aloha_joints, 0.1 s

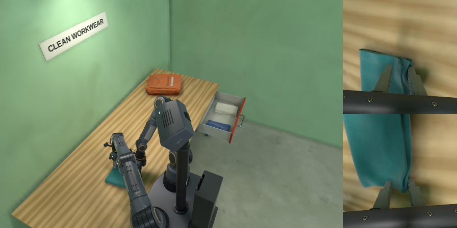R joints 34 49 26 124 -58 21 38, 351 -149 842, -1 38 -93, 5 -92 -38, 31. L joints -42 99 -18 24 -12 86 48, 527 -135 844, -2 39 -92, 5 -92 -39, 30. Torso joints 580. Base. Camera -226 523 2184, 32 -66 -68, -91 -42 -1
[-0.734, 1.730, -0.320, 0.427, -0.216, 1.506, 0.832, 0.28, 0.587, 0.851, 0.462, 2.168, -1.011, 0.367, 0.666, 0.28, 0.580, 0.000, 0.000, 0.000]

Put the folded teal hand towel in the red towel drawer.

[-0.739, 1.681, -0.297, 0.483, -0.194, 1.452, 0.829, 0.36, 0.540, 0.796, 0.438, 2.180, -1.014, 0.401, 0.704, 0.36, 0.581, 0.000, 0.000, 0.000]
